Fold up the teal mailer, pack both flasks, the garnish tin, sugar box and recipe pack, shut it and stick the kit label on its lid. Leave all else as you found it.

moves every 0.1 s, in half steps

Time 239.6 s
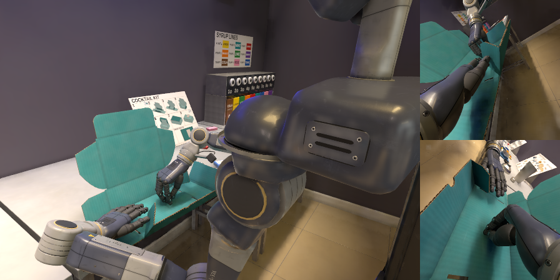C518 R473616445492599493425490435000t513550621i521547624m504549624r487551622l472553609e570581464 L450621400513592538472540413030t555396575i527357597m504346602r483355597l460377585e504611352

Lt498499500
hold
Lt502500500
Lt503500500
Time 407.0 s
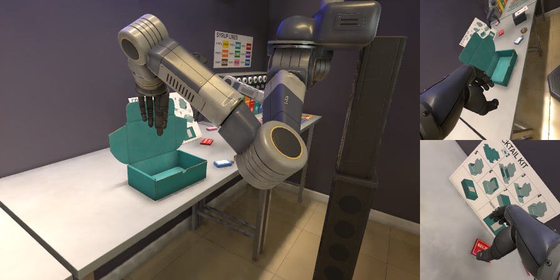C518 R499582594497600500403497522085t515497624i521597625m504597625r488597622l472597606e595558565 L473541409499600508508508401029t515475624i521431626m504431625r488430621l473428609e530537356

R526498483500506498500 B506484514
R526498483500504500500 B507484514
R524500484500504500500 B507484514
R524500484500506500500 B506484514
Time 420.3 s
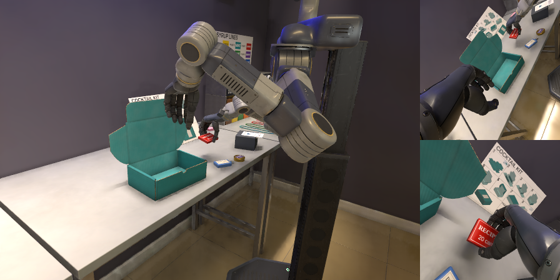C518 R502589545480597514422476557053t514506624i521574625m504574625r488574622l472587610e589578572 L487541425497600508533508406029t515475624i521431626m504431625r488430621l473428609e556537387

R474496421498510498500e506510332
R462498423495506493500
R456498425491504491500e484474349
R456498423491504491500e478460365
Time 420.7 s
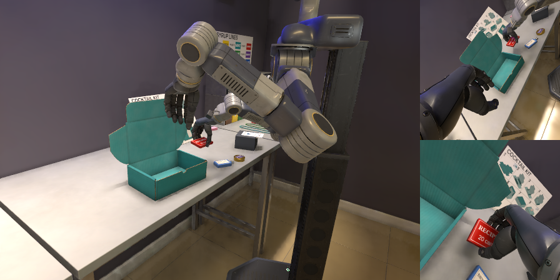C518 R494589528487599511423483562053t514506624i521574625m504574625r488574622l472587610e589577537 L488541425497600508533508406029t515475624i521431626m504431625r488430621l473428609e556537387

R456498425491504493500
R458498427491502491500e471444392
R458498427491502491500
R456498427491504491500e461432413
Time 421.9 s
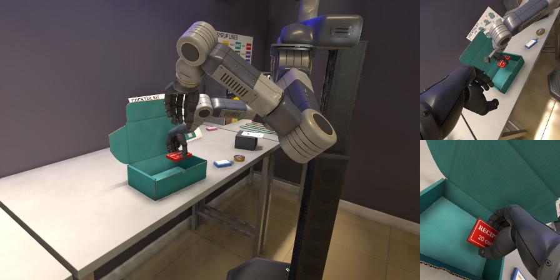C518 R473593497499600501425499566053t514506624i521574625m504574625r488574622l472587610e569552502 L488541425497600508533508406029t515475624i521431626m504431625r488430621l473428609e556537387

R504518502
R502538502500500502500
R502544504
R504542504
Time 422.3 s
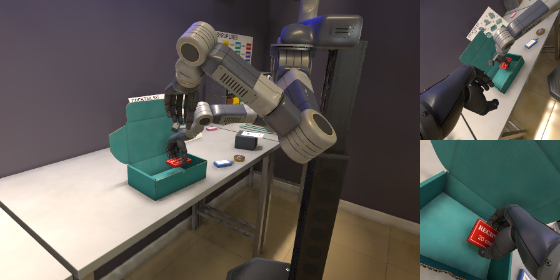C518 R473601497499600501425498566053t514506624i521574625m504574625r488574622l472587610e570554503 L487541425497600508533508406029t515475624i521431626m504431625r488430621l473428609e556537387

R504540502e500498498
R504538500
R502534498
R502532502
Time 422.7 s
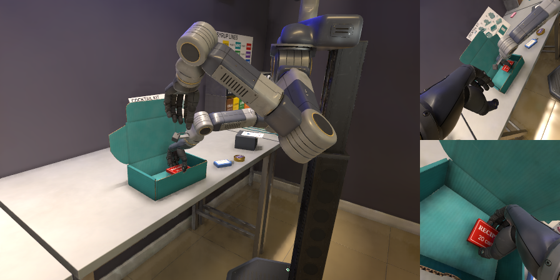C518 R473609496499600501425498566053t514506624i521574625m504574625r488574622l472587610e570555504 L488541425497600508533508406029t515475624i521431626m504431625r488430621l473428609e556537387

R502528504
R502524504
R502518502
R504514502
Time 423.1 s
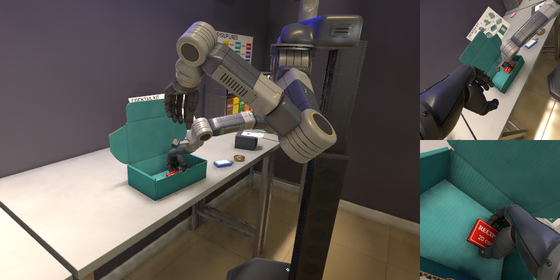C518 R473615497499600501425498566053t514506624i521574625m504574625r488574622l472587610e569556505 L487541425497600508533508406029t515475624i521431626m504431625r488430621l473428609e556537387

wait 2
R502498500
hold
Rt500514499i500493499m500497499r500498500
R502500502t500505500i500498500m500499500r500499500
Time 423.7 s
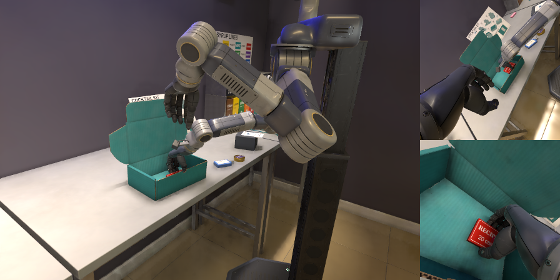C518 R473615497498600501425498566053t514506624i521574625m504574625r488574622l472587610e569556505 L487541425497600508533508406029t515475624i521431626m504431625r488430621l473428609e556537387

R502500502500500498500t500499500i500501500m500501500r500501500l500501500
R502500502t500498500i500502500m500502500r500502500
R502498502t500497500i500503500m500503500r500504500l500503499
R502492500t500496500i500504500m500504500r500505500l500504499
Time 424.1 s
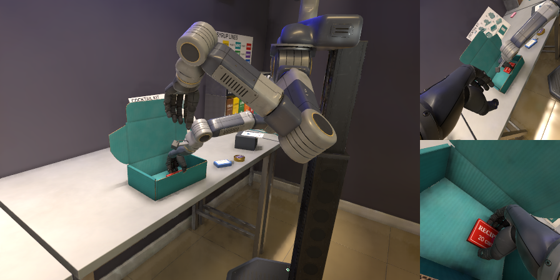C518 R473615497500600501425499566059t514502624i521577625m504577625r487577622l472589609e568556505 L487541425497600508533508406029t515475624i521431626m504431625r488430621l473428609e556537387

R502482500t500490500i500517500m500517500r500516500l500510496
R504468500t501493500r500516500l500507497
R504454502t501499500l500503499
R504432502t501505500l500499501
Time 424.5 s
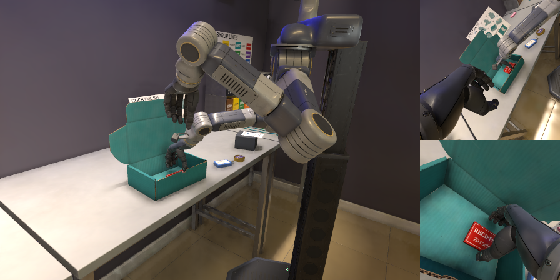C518 R473607497499600501425499566081t515496624i521593625m504593625r487593622l472597606e570554504 L488541425497600508533508406029t515475624i521431626m504431625r488430621l473428609e556537387

R507416507t500504500i500499500m501500500r500499500l500499500
R520418520t500501500r500499500l500498501
R536432536502498502500t500505501i500496500m500497500r500498500l500498501e534508498
R548454555505498507500t500503500i500499500m500499500r500499500
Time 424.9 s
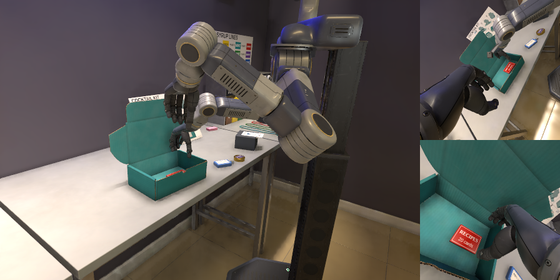C518 R478591502498600502425497566074t515501625i521590625m504591625r487592622l472594607e575553501 L487541425497600508533508406029t515475624i521431626m504431625r488430621l473428609e556537387

R555478570507498507500t500504500i500498500m500499500r500499500
R554492578509498509500t500500499i500501500
R550498580509496509500t500502500i500498500m500498500r500499500l500499500e554552558
R548500582509496509500t499500500i500501500m500499500
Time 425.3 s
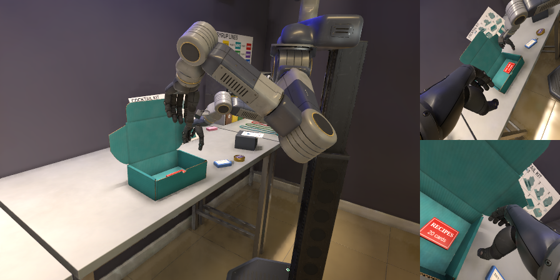C518 R489589519491599508423488563071t515504624i521589625m504590625r488591622l472592608e588563510 L488541425497600508533508406029t515475624i521431626m504431625r488430621l473428609e556537387

R548500582509496511500t500501500i500499500r500499500l500499500
R550502580509496511500i500501500l500498501
R550502580509498509500i500499500r500499500l500500501
R542500573507498507500m500499500l500499501
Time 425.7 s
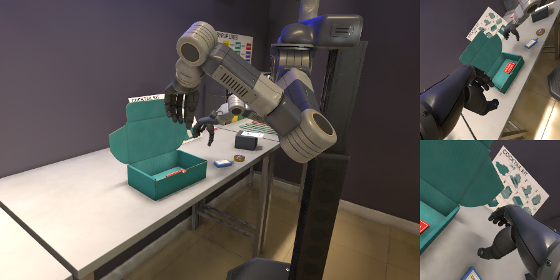C518 R498589537482597514423477560071t515504624i521589625m504590625r488590622l472591609e598574531 L488541425497600508533508406029t515475624i521431626m504431625r488430621l473428609e556537387

R533498564505498507500l501500500e535514566
R529500564504500504500l500501500e551492512
R528502575500500502500
R523502589498502502500i500501500
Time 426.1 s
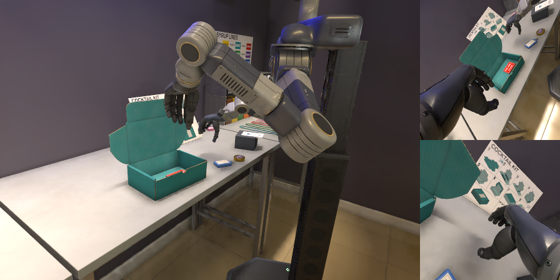C518 R504589552479597514424474559070t515504624i521589625m504589625r488590622l473591609e608574539 L488541425497600508533508406029t515475624i521431626m504431625r488430621l473428609e556537387

R518502596496502502500
R518502598494502499500
R518502596494502499500
R516502594496502500500
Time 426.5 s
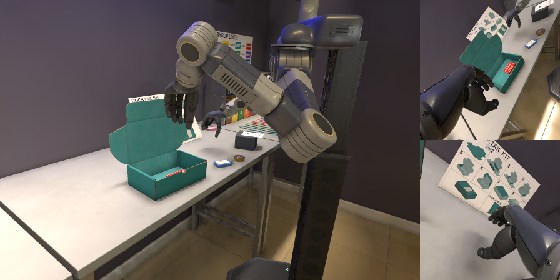C518 R507590573479597510424477561070t515504624i521590625m504589625r488590622l473591609e611572536 L487541425497600508533508406029t515475624i521431626m504431625r488430621l473428609e556537387

R516500594496502502500
R516500594494502501500
R516500594494502501500
R514500594494502499500
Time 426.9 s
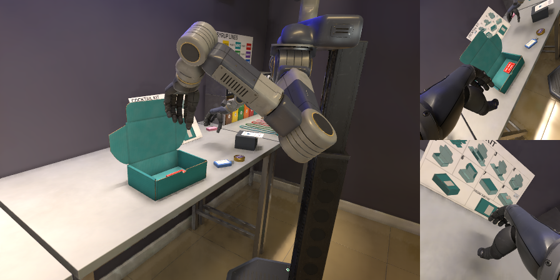C518 R510590593478597506425479563070t515504624i521590625m504589625r488590622l473591609e605574538 L488541425497600508533508406029t515475624i521431626m504431625r488430621l473428609e556537387

R514500594494502499500
R514500594494502501500
R514502596494502501500
R510502596494502501500
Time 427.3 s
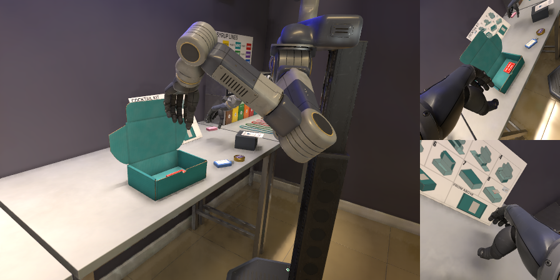C518 R512590614478598502426482565070t515504624i521590625m504589625r488590622l473591609e595578546 L487541425497600508533508406029t515475624i521431626m504431625r488430621l473428609e556537387

R500504595494502501500
R492508594494500501500
R484510593494500501500
R478512592494500503500
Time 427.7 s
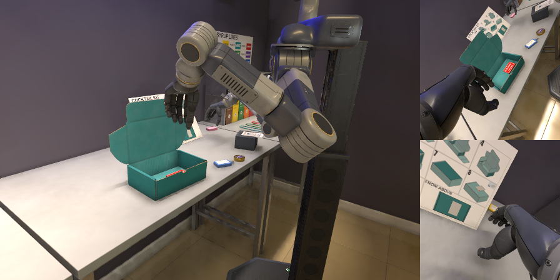C518 R509592634477597497426485565070t515504624i521590625m504589625r488590622l473591609e584580562 L488541425497600508533508406029t515475624i521431626m504431625r488430621l473428609e556537387

R478512592494500503500e467488579
R478512592494500503500
R480512590494502501500
R476512588496502502500
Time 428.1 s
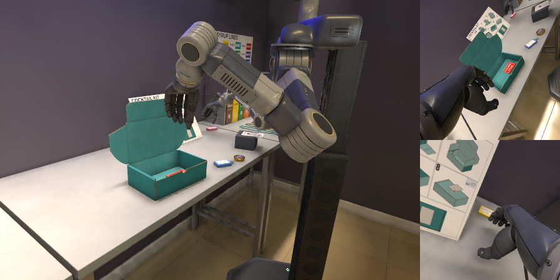C518 R503595653476597491426488566070t515504624i521590625m504589625r488590622l473591609e577576579 L488541425497600508533508406029t515475624i521431626m504431625r488430621l473428609e556537387

R471514583496500504500
R460516576496500504500i500499500
R441520558
R423522538
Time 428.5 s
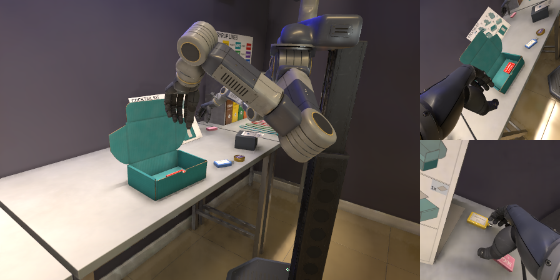C518 R492599668475596488426489566070t515504624i521589625m504589625r488590622l473591609e569568594 L488541425497600508533508406029t515475624i521431626m504431625r488430621l473428609e556537387

R415524525
R420522518t500501500r500499500l500501500
R436518511
R455512507
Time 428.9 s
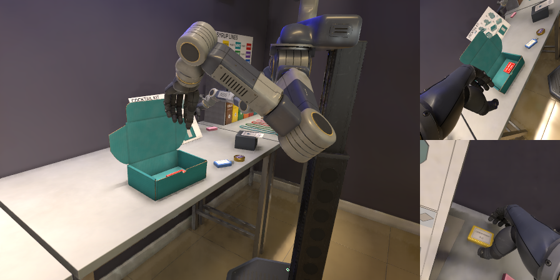C518 R477603672475596488426489566069t515505624i521589625m504589625r488590622l473591609e559559601 L487541425497600508533508406029t515475624i521431626m504431625r488430621l473428609e556537387

R479506504
hold
R502500498
R502500498500500500500
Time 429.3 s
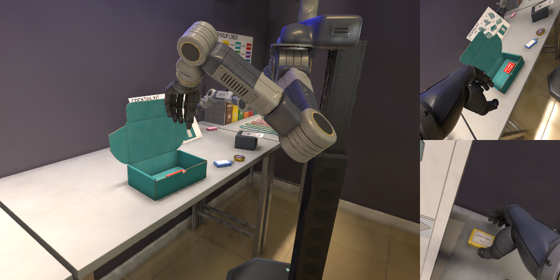C518 R475604673474596489426488567069t515505624i521589625m504589625r488589622l473591608e557557602 L488541425497600508533508406029t515475624i521431626m504431625r488430621l473428609e556537387

hold
hold
R498506498
R498516496
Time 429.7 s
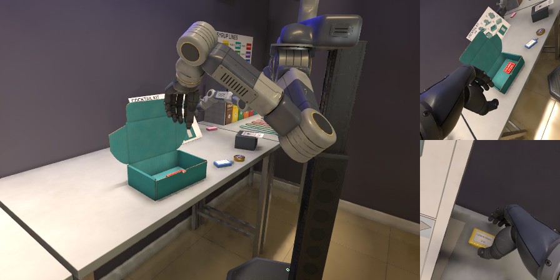C518 R474605673475596488426489566069t515505624i521589625m504589625r488589622l473591608e557557602 L488541425497600508533508406029t515475624i521431626m504431625r488430621l473428609e556537387

R500520496
R502522498
R500520500
R500518500
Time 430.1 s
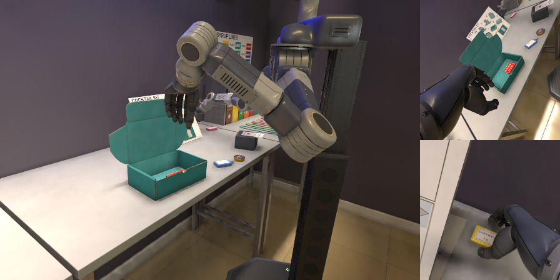C518 R474610672475596488426489566069t515505624i521589625m504589625r488589622l473591608e556557602 L488541425497600508533508406029t515475624i521431626m504431625r488430621l473428609e556537387

R502516500
R502514500
R502512500
R502510500
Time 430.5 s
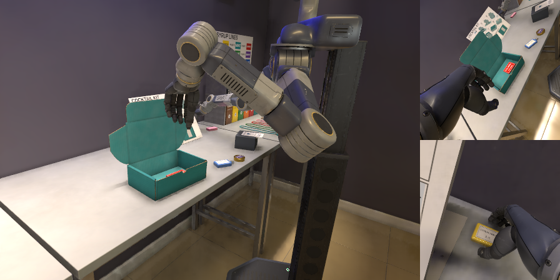C518 R474613673475596488426489566069t515505624i521589625m504589625r488589622l473591608e556556602 L488541425497600508533508406029t515475624i521431626m504431625r488430621l473428609e556537387

R502510498
R502506498
hold
hold
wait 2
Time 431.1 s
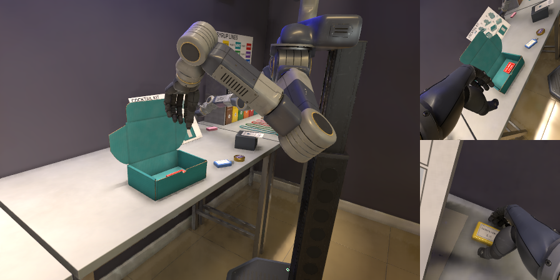C518 R474615672475596488426489566069t515505624i521589625m504589625r488589622l473591608e555556602 L488541425497600508533508406029t515475624i521431626m504431625r488430621l473428609e556537387

R502502500t500504500i500496500m500496500r500496500l500495501
R502502500500500502500t500505500i500495500m500495500r500495500l500494501
Ri500495500m500495500r500495500l500494500
Rt499505500i500495500m500495500r500495500l500496500
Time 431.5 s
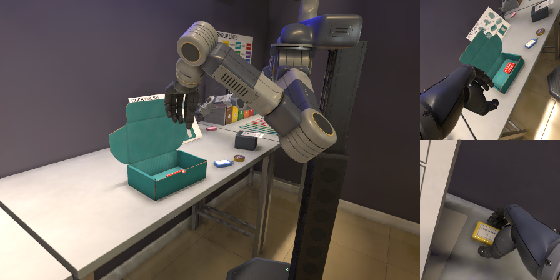C518 R474615672474596488426488566061t516508624i521583625m504584625r488584622l473584609e555556602 L488541425497600508533508406029t515475624i521431626m504431625r488430621l473428609e556537387

Rt499505500i500495500m500495500r500495500l500496500
Rt499505500i500495500m500495500r500495500l500495500
Rt500505500i500495500m500495500r500495500
Rt500505500i500495500m500495500r500495500l500496500
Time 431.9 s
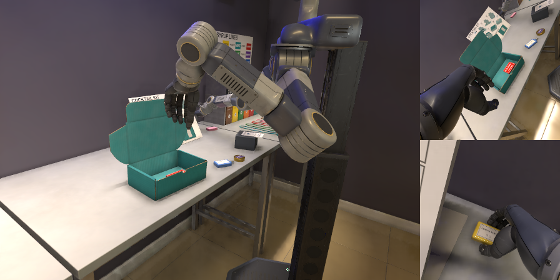C518 R474615672474596488426488567050t516513624i521577625m504577626r488578622l473579609e555556602 L488541425497600508533508406029t515475624i521431626m504431625r488430621l473428609e556537387

Rt500505500i500495500m500495500r500495500l500495500
Rt499505500i500495500m500495500r500495500
Rt499500500i501500500m500494500r500495500l500496500
Rt500505500i500498500m500499500r500499500l500496500
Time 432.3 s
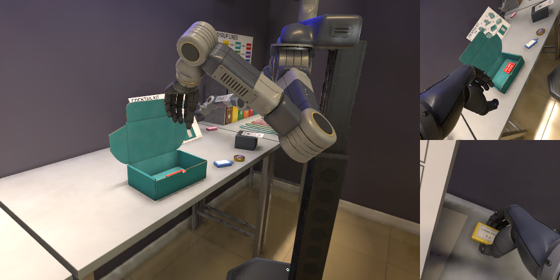C518 R474615673474596488426488567046t516513625i521574626m504573626r488573622l472573609e555556602 L488541425497600508533508406029t515475624i521431626m504431625r488430621l473428609e556537387

R502502498t500512499i500495499m500499499r500498499
Rt500520497i499491498m500497498r500498499
hold
Rt500520497i500490499m500494499
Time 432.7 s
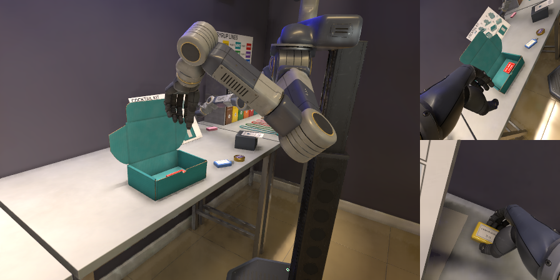C518 R474615672474596488426488566043t516515625i521573626m504573625r487573621l472572609e555556602 L488541425497600508533508406029t515475624i521431626m504431625r488430621l473428609e556537387

Ri500490498
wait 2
R500496498
R500488496
R502478498
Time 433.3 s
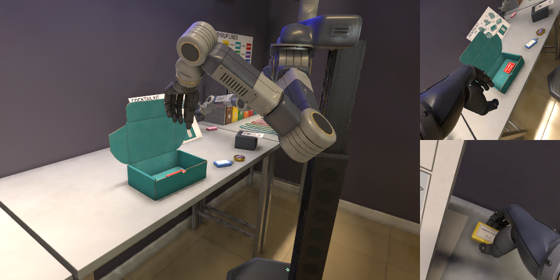C518 R474614672474596488426488566043t516515625i521573625m504573626r487573621l472572609e556557602 L487541425497600508533508406029t515475624i521431626m504431625r488430621l473428609e556537387

R506470503
R510464503
R512462501
R510476501500500498500
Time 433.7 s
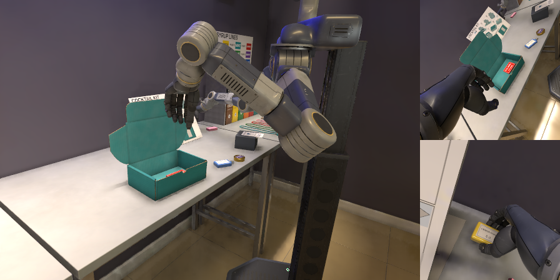C518 R476607673474596488426488567043t516515625i521573625m504573626r487573621l472572609e557558601 L488541425497600508533508406029t515475624i521431626m504431625r488430621l473428609e556537387

Rt499519496l501499500
hold
hold
R519490494
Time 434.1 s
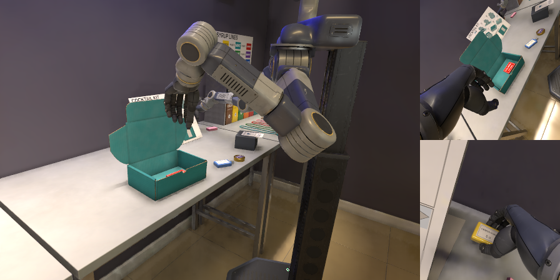C518 R476606673475596488426489567043t516515624i521573625m504573626r487573621l472572609e557558601 L487541425497600508533508406029t515475624i521431626m504431625r488430621l473428609e556537387

R539480490
R560472486
R574466484
R583464481
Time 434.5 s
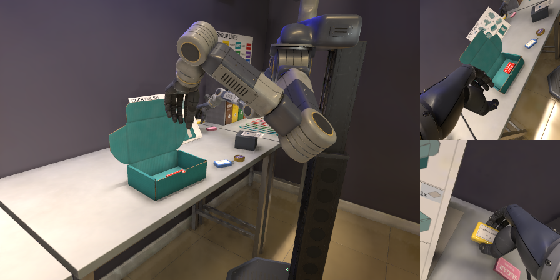C518 R490600670474596489427488567043t516515624i521573625m504573626r487573621l472572609e565565596 L488541425497600508533508406029t515475624i521431626m504431625r488430621l473428609e556537387

R581464475500498502500e545530471
R567470455502498500500
R551476435504500498500
R537482419504500498500
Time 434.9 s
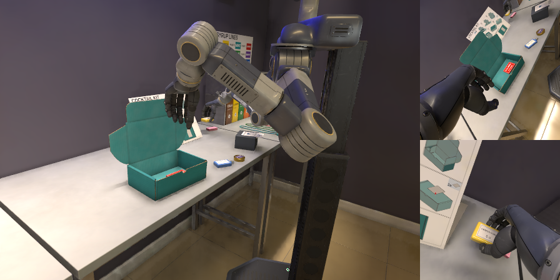C518 R503594659474596492427486567043t516515624i521573625m504573626r487573621l472572609e574573586 L488541425497600508533508406029t515475624i521431626m504431625r488430621l473428609e556537387

R528486410504500498500
R522488408504500496500
R522488410506500497500
R522488410506498499500
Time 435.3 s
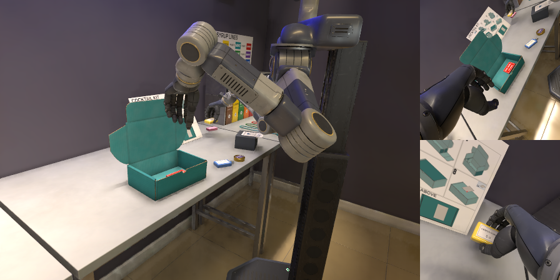C518 R508592639476597497427484566043t516515624i521573625m504573626r487573621l472572609e581578570 L488541425497600508533508406029t515475624i521431626m504431625r488430621l473428609e556537387

R522488410504498498500
R524490412504500496500t498519497l500499500
R520492412504500496500
R510492411504500498500
